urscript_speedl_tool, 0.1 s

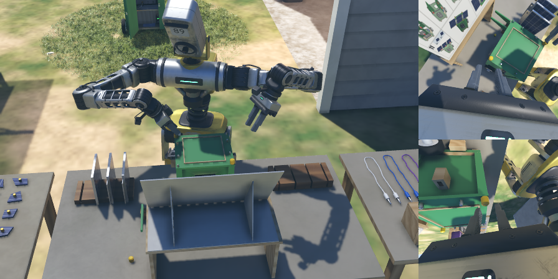R -138 1054 1454, 53 82 21, -35 -1 94, 30. L 150 926 1299, -45 86 -22, -43 0 90, 30. Base. Camera 1334, 0 61 80, 100 0 0

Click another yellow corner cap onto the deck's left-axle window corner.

speedl(in_tool([-0.042, 0.005, -0.063, -0.02, -0.03, 0.01]), a=5) # right
rq_move(162) # right
speedl(in_tool([0.000, 0.000, 0.000, 0.00, 0.00, 0.00]), a=5) # left
rq_move(186) # left
set_base([0.000, 0.000, 0.00])
